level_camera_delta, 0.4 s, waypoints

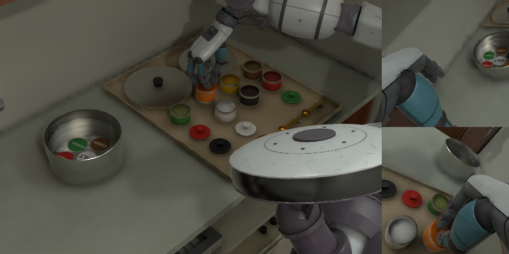R 46 952 1269, 0 100 0, -86 0 -52, 4, tips 21 40 153, 31 62 154, 6 67 155. L -421 783 823, 0 100 0, 25 0 -97, 119, tips 21 14 152, 30 -130 154, 6 -130 154. Base. Camera 1047, 0 66 75, 100 0 0

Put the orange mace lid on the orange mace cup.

R482453482500500500496t501520494i499490497m500489495 L500500500
